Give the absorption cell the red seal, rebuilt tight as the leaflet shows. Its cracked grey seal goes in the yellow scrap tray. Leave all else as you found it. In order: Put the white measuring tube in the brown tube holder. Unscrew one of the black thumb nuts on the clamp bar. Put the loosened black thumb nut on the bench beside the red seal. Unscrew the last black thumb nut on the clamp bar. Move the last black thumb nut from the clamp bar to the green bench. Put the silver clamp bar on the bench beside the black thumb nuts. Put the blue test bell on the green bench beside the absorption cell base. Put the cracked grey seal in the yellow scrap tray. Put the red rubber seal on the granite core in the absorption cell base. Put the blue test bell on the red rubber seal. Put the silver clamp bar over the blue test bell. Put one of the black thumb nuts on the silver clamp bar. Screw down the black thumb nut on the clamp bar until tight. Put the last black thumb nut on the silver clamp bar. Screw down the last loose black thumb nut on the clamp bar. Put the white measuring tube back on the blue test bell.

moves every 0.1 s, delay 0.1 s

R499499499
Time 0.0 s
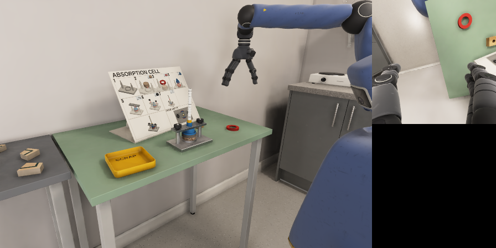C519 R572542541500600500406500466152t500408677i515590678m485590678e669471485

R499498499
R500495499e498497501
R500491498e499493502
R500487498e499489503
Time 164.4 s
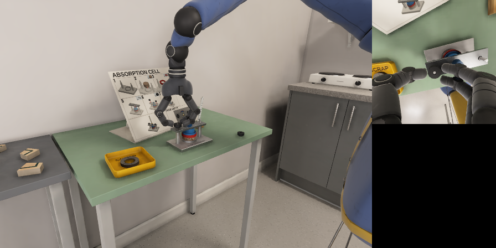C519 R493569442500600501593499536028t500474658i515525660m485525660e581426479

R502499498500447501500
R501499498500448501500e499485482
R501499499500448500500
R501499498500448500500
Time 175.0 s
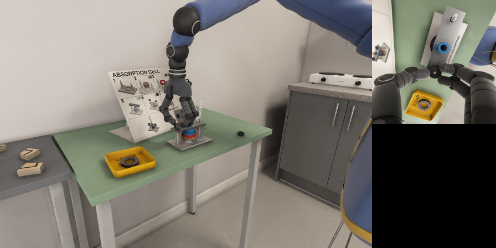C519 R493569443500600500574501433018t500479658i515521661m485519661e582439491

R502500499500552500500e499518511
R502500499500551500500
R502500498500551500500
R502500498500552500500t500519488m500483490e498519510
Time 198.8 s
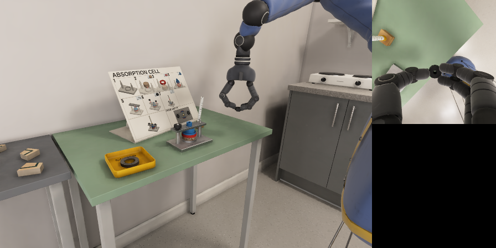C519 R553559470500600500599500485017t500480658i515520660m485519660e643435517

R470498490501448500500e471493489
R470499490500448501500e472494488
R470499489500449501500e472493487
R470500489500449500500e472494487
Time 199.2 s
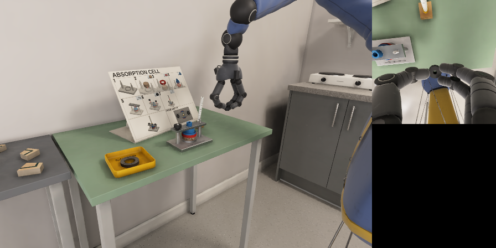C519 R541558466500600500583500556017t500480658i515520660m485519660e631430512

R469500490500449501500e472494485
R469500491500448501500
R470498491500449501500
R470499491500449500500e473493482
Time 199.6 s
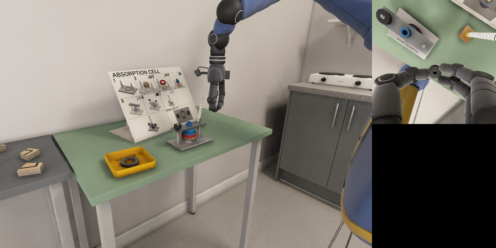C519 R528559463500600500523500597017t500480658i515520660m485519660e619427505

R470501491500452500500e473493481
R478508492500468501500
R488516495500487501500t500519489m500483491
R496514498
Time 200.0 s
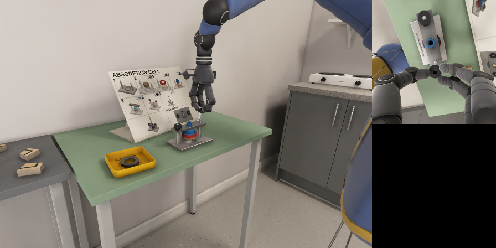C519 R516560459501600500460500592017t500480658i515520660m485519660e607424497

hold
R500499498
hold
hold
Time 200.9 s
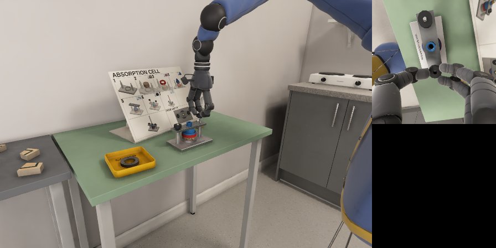C519 R515564459500600500459500591017t500480658i515520660m485519660e605427498

R500502499
R500502499
R500502499
R500504499
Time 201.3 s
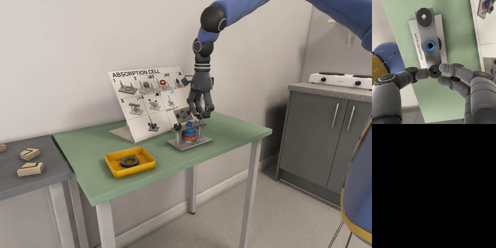C519 R515566460500600500459500591017t500480658i515520660m485519660e605427499

R500505498
R500505498
R500504498
hold
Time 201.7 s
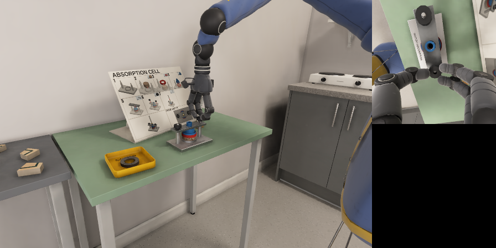C519 R515568460500600500459500591017t500480658i515520660m485519660e604429499

hold
hold
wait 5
R500499499500520500500
R500499499500540500500
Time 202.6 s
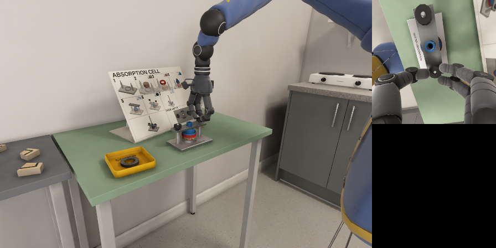C519 R515569460500600500461500592017t500480658i515520660m485519660e604429499

R500499499500549500500
R500499499500550500500e499513509
R500499499501550500500
R500499499501551500500
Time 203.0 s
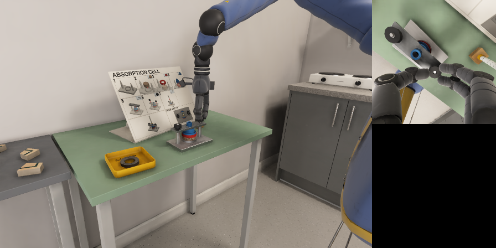C519 R515569460500600500529500596017t500480658i515520660m485519660e604434503

R500498499500550500500
R500498500500550500500e501514509
R501499500500550500500
R501498500500551500500e500513508
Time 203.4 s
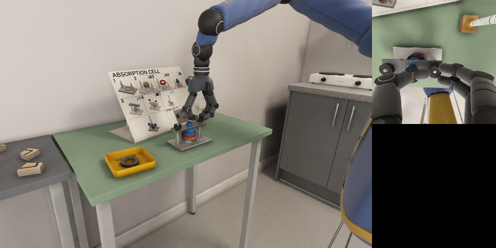C519 R515569460500600500585500552017t500480658i515520660m485519660e604440507

R501498500500551500500
R501498500501550500500
R501499500501550500500e499513506
R501499500500550500500t500517490
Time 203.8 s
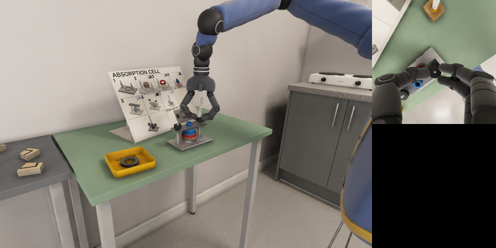C519 R514569460499600501598501482017t500480658i515520660m485519660e604445510

R501499500500550500500
R502499500500550500500e500512507
R502499499500550500500
R502499499500550500500
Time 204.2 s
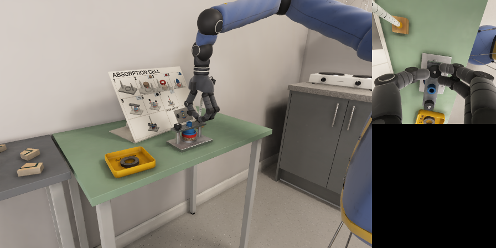C519 R514569461500600501562501421017t500480658i515520660m485519660e604450513

R502499499500550500500e500513506
R502499499500550500500m500485492
R502499499500550500500e500511505
R502499499499550500500
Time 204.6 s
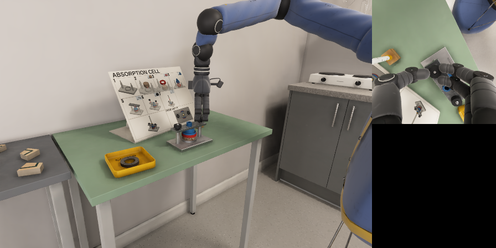C519 R515569461500600501494501400017t500480658i515520660m485519660e604454515

R502499499500550500500e500512505
R502499498500551500500
R502499498500550500500e500511504
R502499498500549500500e501501501
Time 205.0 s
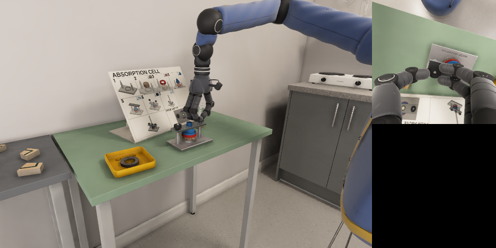C519 R515569461500600500429500429017t500480658i515520660m485519660e604458517

R501499497500547500500e501491497
R501500497500546500500e500496499
R501500497500548500500
R501499497500548500500t500514492i500486492m500487493e500510504
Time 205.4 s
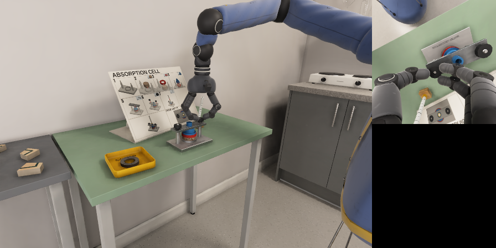C519 R516569460500600500400500490017t500480658i515520660m485519660e604457516

R500499497500531500500t500505498i500495498m500495498e500502501
R499499498500509500500t500499500i500501500m500501500e500491496
R499499498500484500500t500498500i500502500m500502500e501482493
R500499498500465500500t500496500i500504500m500504500
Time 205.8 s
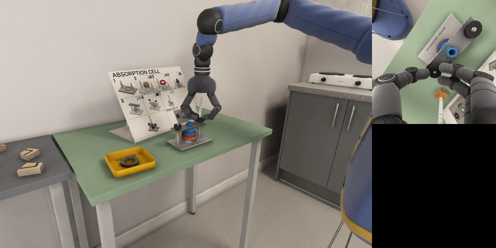C519 R516569460500600500403500524018t500479658i515520660m485519660e604457516

R500499499500455500500t500495500i500505500m500505500e502487495
R500499500500451500500m500505500
R500498500500450500500t500497500m500503500
R500498499500450500500e501490496
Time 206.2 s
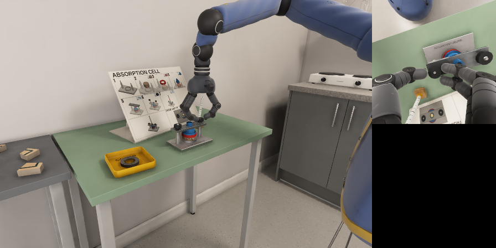C519 R515569460500600500408500460028t500474658i515525660m485525660e604450513

R500499500500450500500
R499498499500450500500e500489494
R500499499500450500500
R499499498500451500500e500490494
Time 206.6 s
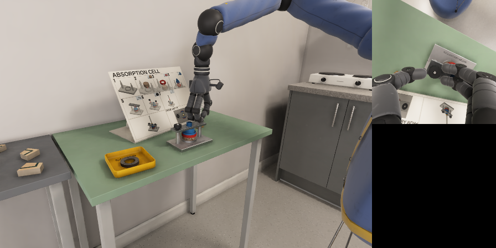C519 R515569461501600500458500409029t500473658i515525660m485525660e604446511

R499498499500452500500e500497498
R499498499500453500500
R500499498500452500500
R499499498500451500500
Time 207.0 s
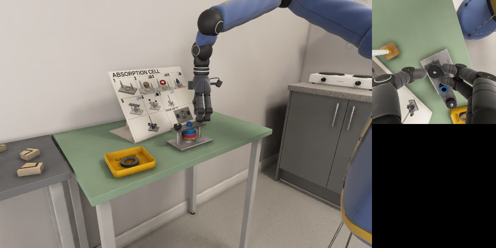C519 R515569461501600500517500402029t500473658i515525660m485525660e604443509

R499499498501450500500e498489493
R500499498500450500500
R500498497500450500500e500487492
R500499498500450500500
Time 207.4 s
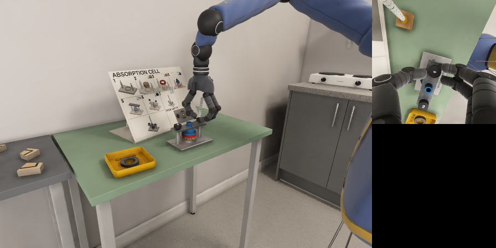C519 R515569460501600500583500445029t500473658i515525660m485525660e603439506

R500498499500450501500e500488492
R500499498500450500500
R501499498500450500500e499488491
R501499498500450500500
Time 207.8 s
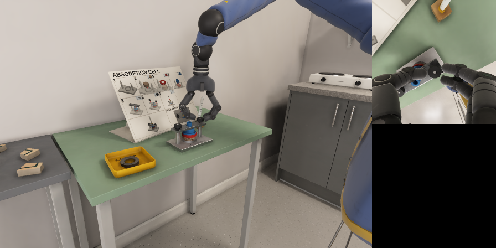C519 R514569460500600500599500514029t500473658i515525660m485525660e603433502

R501498498500450500500
R501498498500450500500e499488490
R500498498500450500500
R500499499500450500500
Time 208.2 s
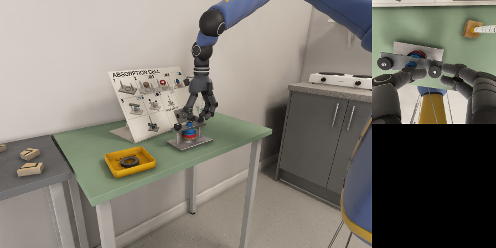C519 R515569460500600500565500576029t500473658i515525660m485525660e603427497

R501499499500449500500e499488489
R501499498500448500500
R501499498500448500500
R501499499500449500500t500504501i500497500m500497500e498488487
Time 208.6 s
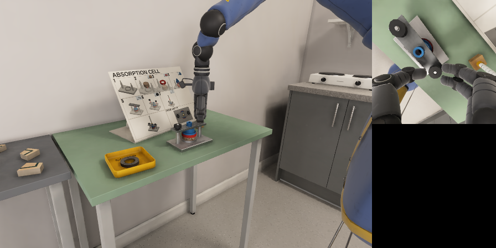C519 R515569459500600500496500600029t500473658i515525660m485525660e602422492

R501499499500463500500t500506501i500495500m500495500
R500498498500481500500t500506500i500495500m500495500
Ri500495500m500495500
Rt500503500i500495500m500495500
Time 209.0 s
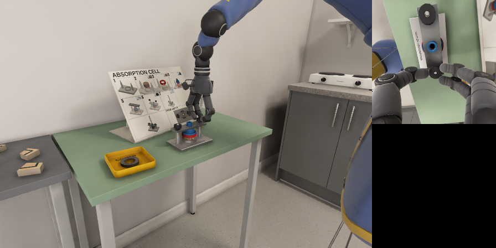C519 R515569459500600500453500588020t500479659i515521660m485521661e601417487

R500499499t500498500i500499500m500499500
R500499499500500500500t500504497i500495498m500494497
Rt500513492i500489494m500488493
R501499498500501500500t500521487i500483490m500482489
R500499498500517500500t500520488i500483490e501513514
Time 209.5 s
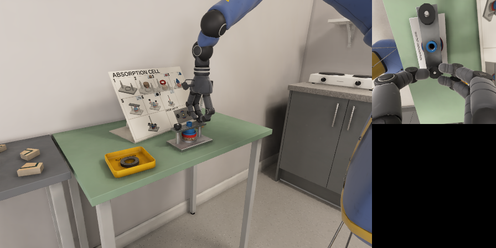C519 R515569460500600500453500588017t500480658i515519660m485519661e602418488

R500499498500537500500t500521487i500480489m500480489
R500499498500549500500t500520488i500481490
R499499498500552500500
R499499498500551500500t500519489i500482490m500481490e500516514
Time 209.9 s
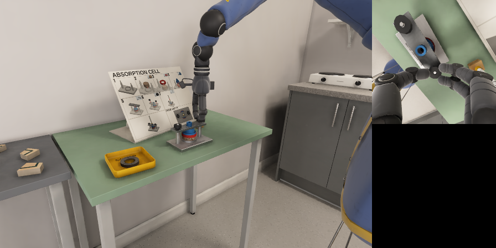C519 R515569460500600500504500600017t500480658i515519661m485520661e602423493

R499500498500551500500t500518489m500482490
R500499498500551500500t500517490i500483491
R500500498500551500500t500516490i500484491m500483491e500516512
R500500498500550500500t500515491m500484491
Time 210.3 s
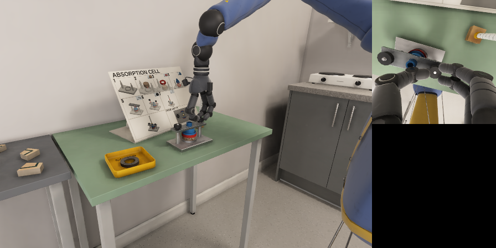C519 R514569460500600500570500572017t500480658i515519661m485520661e603429499

R500500498500550500500
R501500498500550500500i500485492e500516511
R501500498500551500500
R501500498500551500500
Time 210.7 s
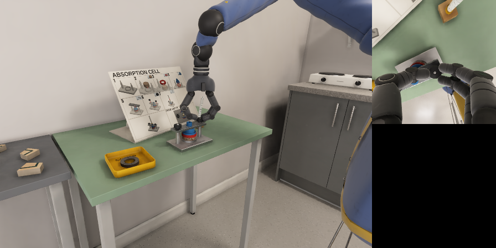C519 R514569460500600500600500508017t500480658i515519661m485520661e604434503

R501500498500550500500t500515492e499515509
R501500498500550500500
R501500498500550500500
R501500498500551500500m500485492e500515509
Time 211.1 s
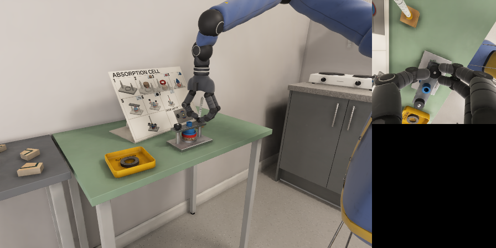C519 R515569461499600500580501439017t500480658i515519661m485519661e604440507

R501500498500550499500
R501500498500551499500
R501500498500551500500e500514508
R501500498500550500500
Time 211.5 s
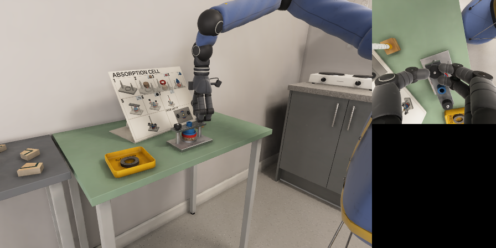C519 R515569461500600500519500402017t500480658i515519661m485519661e604445510

R501500498500550500500
R501500498500550500500e500513507
R501500498500550500500
R500500498500550500500e500512506
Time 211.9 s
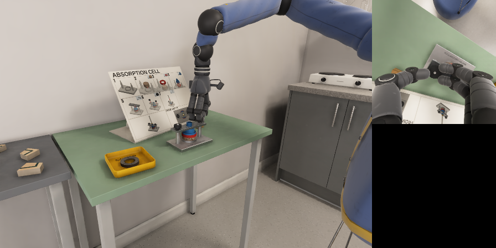C519 R515569461500600500449500414017t500480658i515519661m485519661e605450513

R500500498500550500500
R500500498500550500500
R500500498500551500500e500513506
R500500498500551500500t500514493
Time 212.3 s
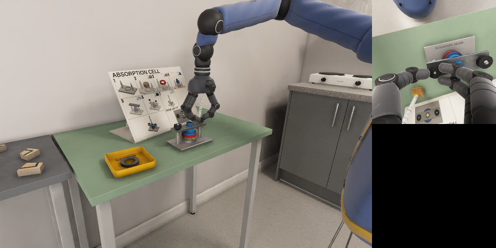C519 R516569460500600500405500469017t500480658i515519661m485519661e604455515

R500499498500547500500t500511495i500489494m500488494e500509504
R500499498500529500500t500504498i500496498m500496498e501503502
R500499499500507500500t500499500i500501500m500501500e501490496
R500499499500482500500t500498500i500502500m500502500e502481492
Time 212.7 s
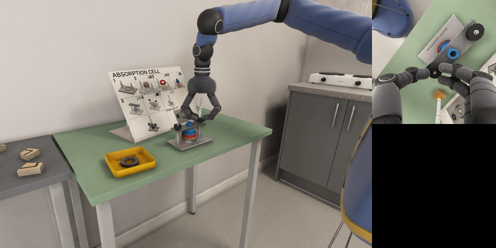C519 R516569460500600500402500522017t500480658i515519661m485520661e604457516

R500499499500464500500t500496500i500504500m500504500
R500499499500454500500t500495500i500505500m500505500e502489496
R500498499500451500500t500495500i500505499m500505499
R500497500500450500500t500497500e501489495
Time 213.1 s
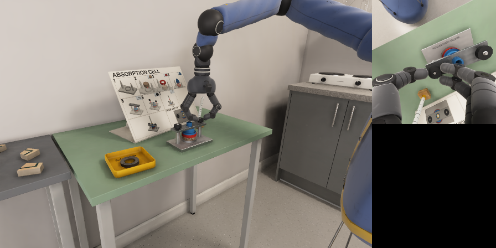C519 R515569460500600500404500471025t500475658i515523661m485524661e604450513

R500498499500450500500m500501499
R499498499500450500500e500489494
R500500499500451500500
R499499499500453500500
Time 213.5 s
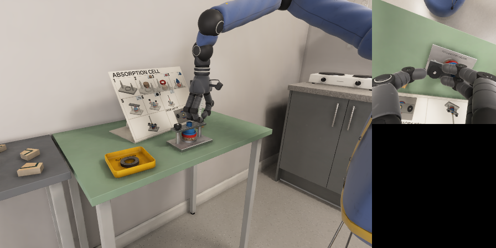C519 R515569460500600500448500415030t500473658i515526660m485526660e605445510

R499499499500453500500i500499500e500499500
R499498499500452500500
R500499499500451500500
R499498499500450500500e499489493
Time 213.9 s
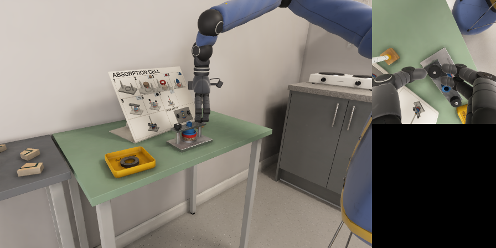C519 R515569461500600500514500401030t500473658i515525660m485526660e604443509

R499499498501450500500
R499498497501450501500
R500499498500450500500e500489493
R500499499500450500500
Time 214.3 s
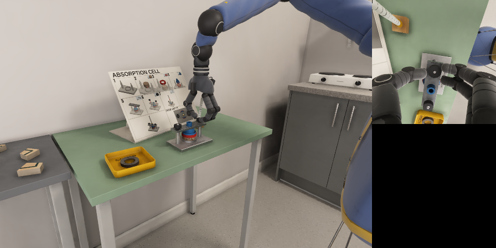C519 R514569460500600501576501435030t500473658i515525660m485526660e604438506

R500499498500449500500e499488491
R500499497500450500500
R500498497500450500500e498488490
R500498498500450500500
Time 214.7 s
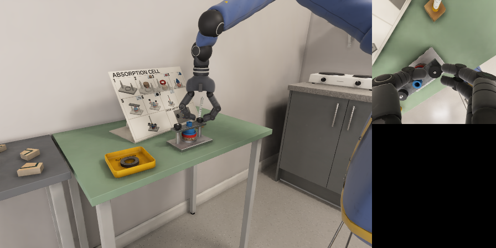C519 R514569460500600500600500502029t500473658i515525660m485526660e603432501

R501499498500449500500e499488490
R501499498500448500500
R501499498500448500500e498487488
R501499498500448500500
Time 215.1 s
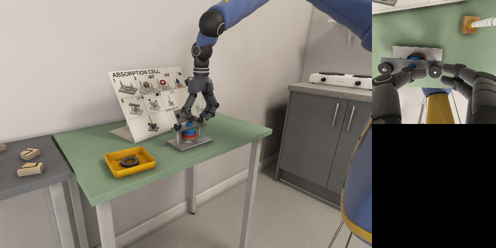C519 R515569460500600500572500570029t500473658i515525660m485526660e602427497

R501498499500448500500
R501499499500447500500e498488488
R501498499500447500500
R501499498500448500500
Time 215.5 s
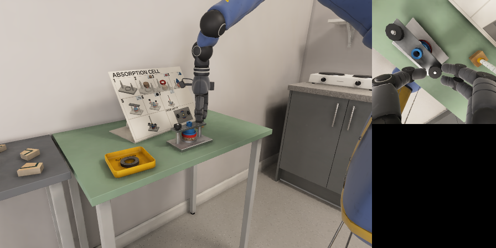C519 R515569460500600500505500600029t500473658i515525660m485526660e602421491

R501499498500452500500t500505500i500495500m500495500
R500499499500469500500
R500499499500486500500m500495500e500503503
R500499499500496500500t500503500i500495500m500495500
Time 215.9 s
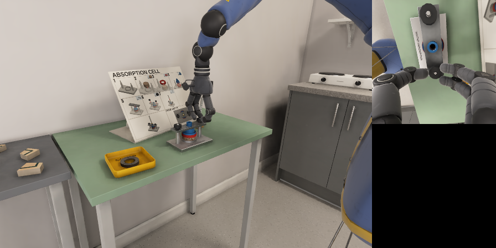C519 R515569459500600500451500587022t500477658i515521660m485522660e601416486

Rm500499500
Rt500503500i500501500m500501500
Rt500503498i500497498m500496498
R500500498500505500500t500510494i500490495m500489495e501509510
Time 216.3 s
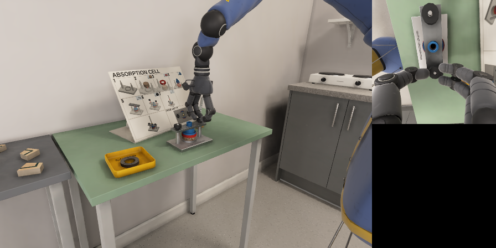C519 R515569459500600500449500586019t500479659i515520660m485521660e601417487

R500499499500523500500t500513492i500486493m500485493e503523524
R500499499500541500500t500515491i500484492m500483492
R500499499500550500500t500517490i500483491m500482491
R500500498500552500500t500519488i500482490m500480489
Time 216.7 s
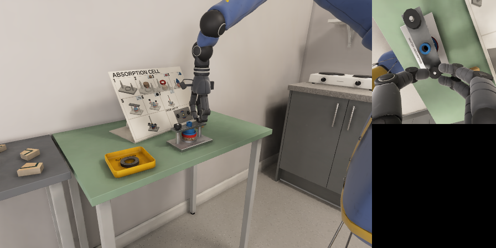C519 R515569460500600500485500599017t500480658i515519660m485520660e602423494

R500500498500552500500m500481489
R500500498500553500500t500518488e500516512
R500500498500552500500t500518489i500483490m500482490
R500500498500552500500
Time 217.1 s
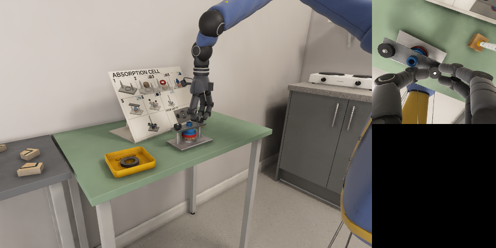C519 R514569460500600500549500587017t500480658i515519660m485520661e603430499

R501500498500552500500t500517489e499516512
R501500499500552500500
R501500498501552500500i500484491
R501500498500552500500t500516490e499516509
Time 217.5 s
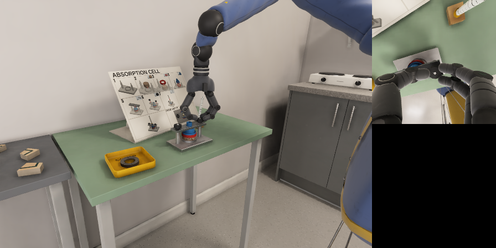C519 R514569460500600500597500522017t500480658i515519660m485520661e604435504

R501500498500552500500
R501500498500553500500
R500500498500552500500e499516509
R500500498500552500500
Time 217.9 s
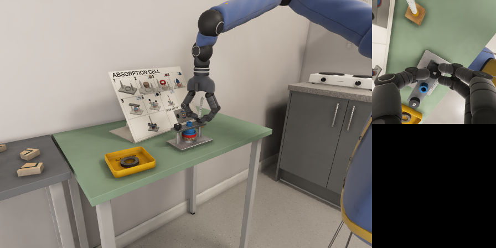C519 R515569461500600500587501450017t500480658i515518660m485520660e604441508

R500500498500551500500e499508504
R500500498500549500500e500504502
R500500498500546500500
R500499498500547500500e500512507
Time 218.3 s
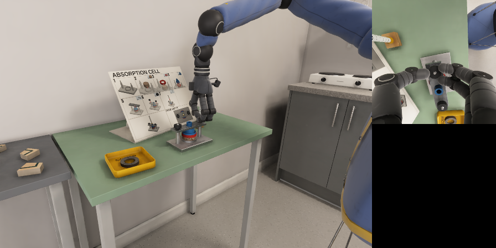C519 R515569461500600501532501405017t500480658i515518660m485520660e604444510

R500499498500549500500
R500500498500550500500e500513507
R500500498499549500500
R500500498500549500500e500512506
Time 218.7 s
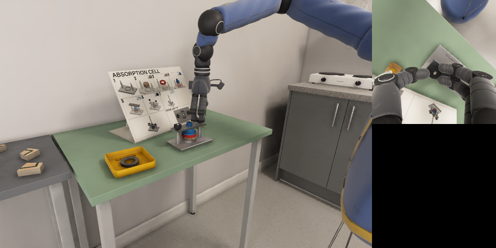C519 R515569461500600500464500407017t500479658i515518660m485520660e605449512

R501500498500549500500
R500499497500550500500e499512506
R500499497500550500500
R500499497500550500500e499512505
